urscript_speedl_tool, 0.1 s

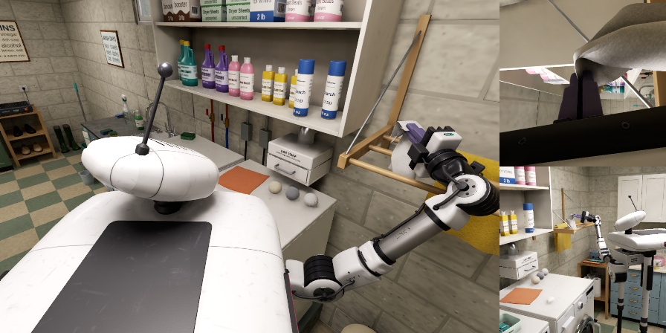R 417 205 597, -3 -22 98, 6 97 22, 2. Camera 702, 1 48 88, 100 -3 0

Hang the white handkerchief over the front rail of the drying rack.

speedl(in_tool([-0.098, 0.042, -0.096, -0.06, -0.39, 0.08]), a=5)
rq_move(245)
